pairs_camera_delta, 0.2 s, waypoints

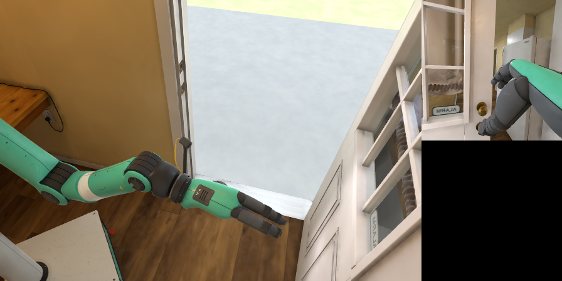R 106 164 625, 76 44 48, 50 9 -86, 100, tips 21 -2 153, 30 118 155, 5 118 154. Camera 1807, 1 -69 -72

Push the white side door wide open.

done
